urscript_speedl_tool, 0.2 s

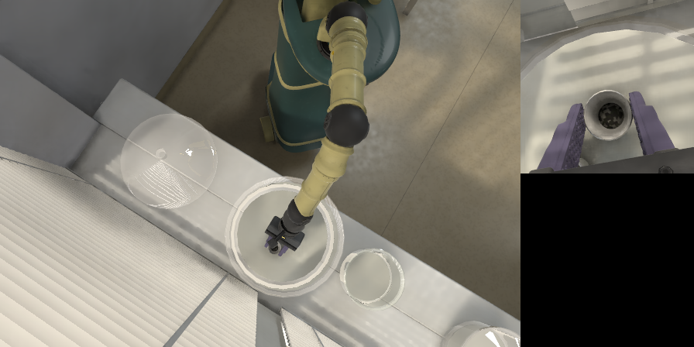R 48 1259 -41, -30 82 -49, -85 0 53, 42. Camera 1408, 0 99 16, 100 0 0

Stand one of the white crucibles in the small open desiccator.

speedl(in_tool([0.000, 0.000, 0.000, 0.00, 0.00, 0.00]), a=5)
rq_move(168)
